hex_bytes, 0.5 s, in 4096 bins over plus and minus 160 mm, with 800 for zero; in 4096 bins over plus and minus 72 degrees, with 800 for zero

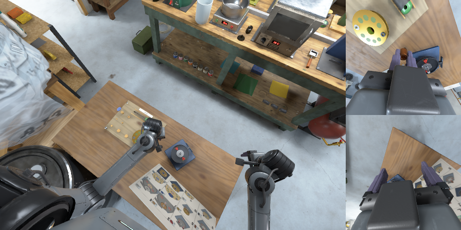R 330 713 39, 0 100 0, 5 0 -100, 94. L -88 850 205, 0 100 0, 100 0 7, 20. Base. Camera 965, 0 93 38, 100 0 0

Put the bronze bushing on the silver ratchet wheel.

8008008008008008000004DBCA376F80A7FD879FEB800800800
